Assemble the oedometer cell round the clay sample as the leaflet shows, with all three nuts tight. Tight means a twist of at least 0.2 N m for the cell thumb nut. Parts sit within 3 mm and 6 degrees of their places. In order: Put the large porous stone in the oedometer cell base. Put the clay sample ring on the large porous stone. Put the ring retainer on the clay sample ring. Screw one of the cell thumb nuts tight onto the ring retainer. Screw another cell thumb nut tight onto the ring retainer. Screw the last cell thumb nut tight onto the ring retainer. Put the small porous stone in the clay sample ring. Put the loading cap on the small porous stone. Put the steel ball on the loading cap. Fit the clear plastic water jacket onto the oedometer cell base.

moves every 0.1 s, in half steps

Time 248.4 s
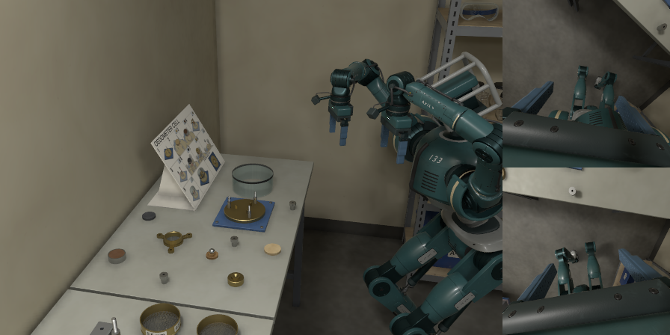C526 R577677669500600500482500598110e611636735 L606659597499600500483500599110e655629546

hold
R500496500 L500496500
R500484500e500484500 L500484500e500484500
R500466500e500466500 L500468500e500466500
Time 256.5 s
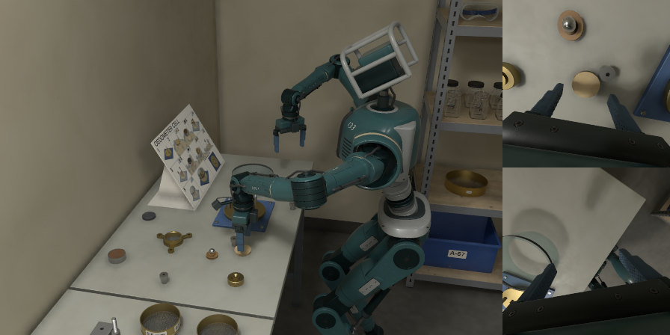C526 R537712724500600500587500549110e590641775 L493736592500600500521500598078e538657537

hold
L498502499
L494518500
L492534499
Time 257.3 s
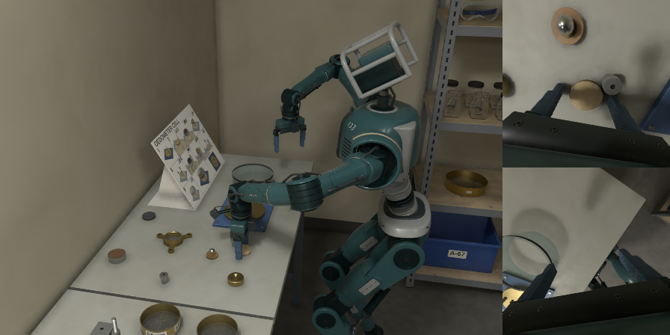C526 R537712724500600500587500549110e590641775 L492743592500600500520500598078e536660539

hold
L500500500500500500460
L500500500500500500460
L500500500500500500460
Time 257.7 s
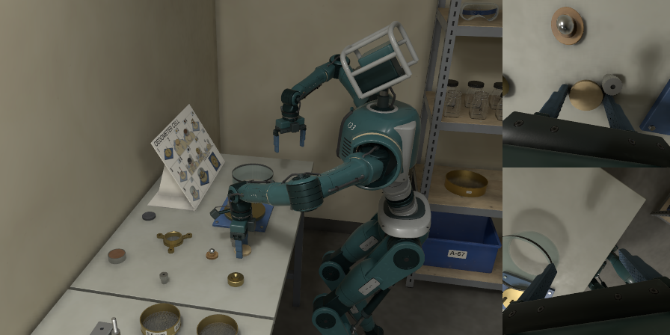C526 R537712724500600500587500549110e590641775 L492744592500600500520500598059e536660539

L500500500500500500460
L500500500500500500460
L500500500500500500490
L500500500500500500490
L500500500500500500490
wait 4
L500482500
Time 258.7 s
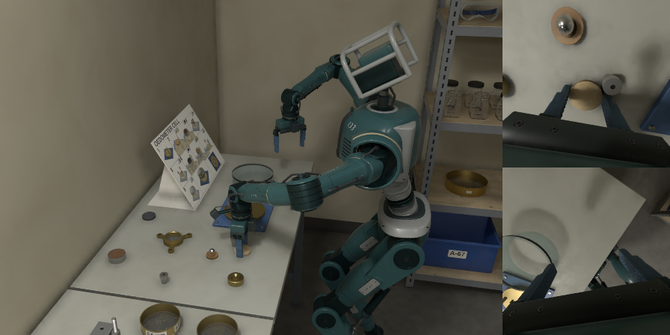C526 R537712724500600500587500549110e590641775 L492743592500600500520500598055e536660539

L500460500
L500432500e515474489
L500414504e515470491
L500410522e503466503
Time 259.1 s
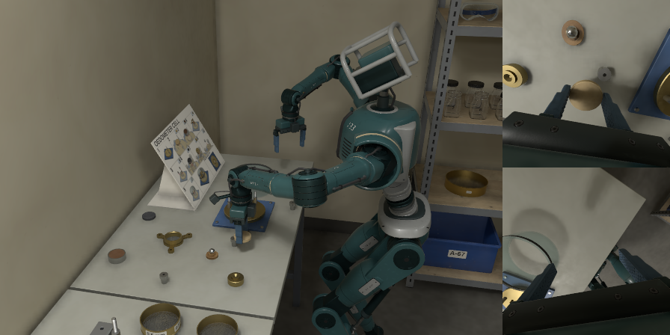C526 R537712724500600500587500549110e590641775 L492728593499600500520500598055e539656537

R500500500 L500420543
L499450571
L499480592
L499496603
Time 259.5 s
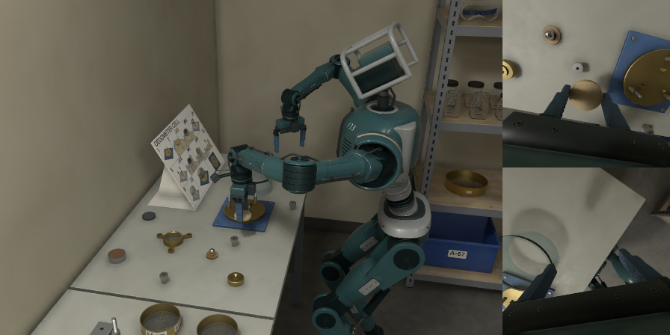C526 R537712724500600500587500549110e590641775 L492719609500600499520501598055e532650545

L499498603e451482573
L500500601e455482579
L499500603
L500502601
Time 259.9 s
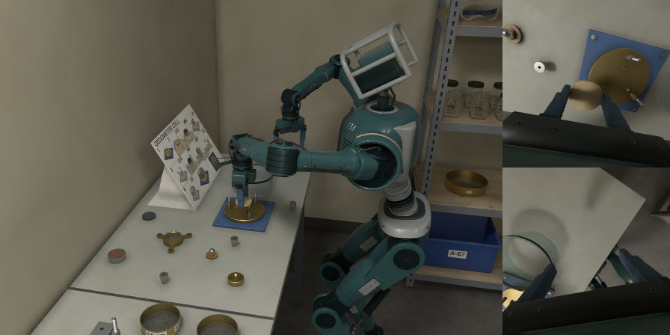C526 R537712724500600500587500549110e590641775 L492719632500600500520500598055e522647563

L501502600
L501512587
L500520569e483504564
L499522539e490508535
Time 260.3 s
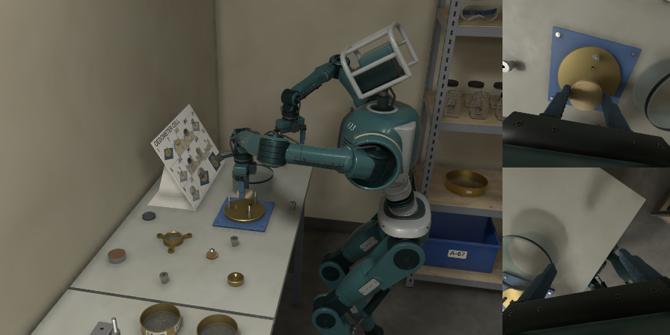C526 R537712724500600500587500549110e590641775 L492722649500600500520500598055e516648580

L499518513e495510511
L500512500e499508497
Le501500498
hold
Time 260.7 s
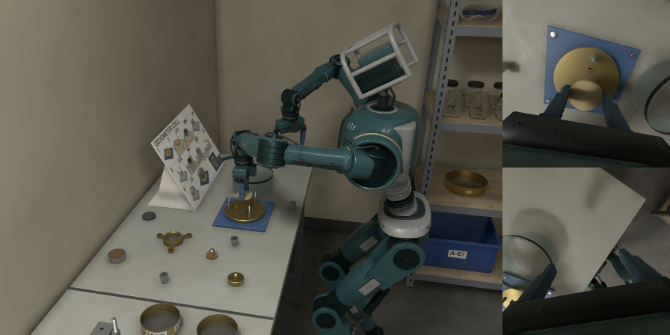C526 R537712724500600500587500549110e590641775 L492724649500600500520500598055e516650581

hold
L500510500
L498522499
L498530499502500501500
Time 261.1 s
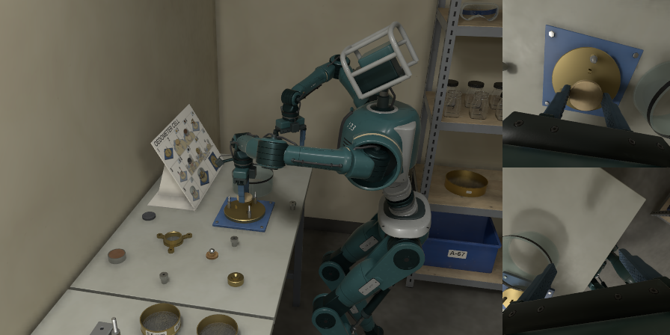C526 R537712724500600500587500549110e590641775 L492727649500600500520500598055e515651581

L500528500
L501528498
L500528500
L500526500
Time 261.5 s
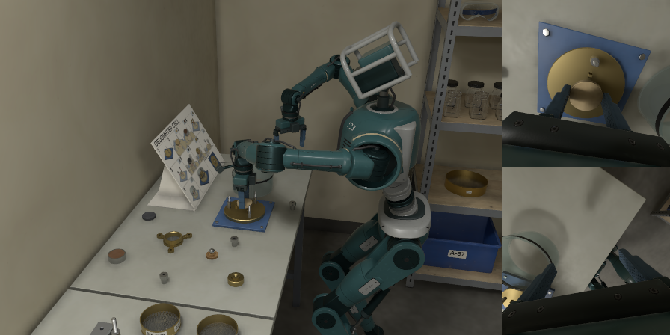C526 R537712724500600500587500549110e590641775 L492733649500600501520499598055e515654581

L500524500
L500520500
L500520500
hold
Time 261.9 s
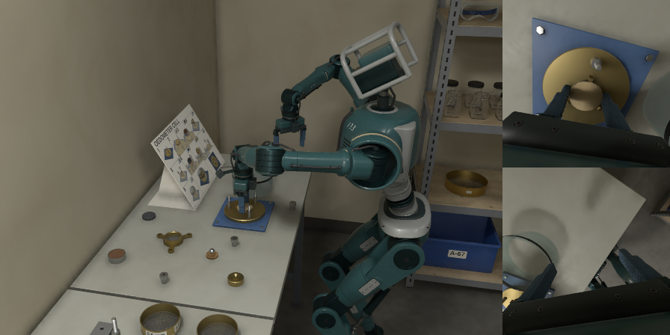C526 R537712724500600500587500549110e590641775 L492737649500600501520499598055e514657582

hold
hold
L500502500500500500513
hold
hold
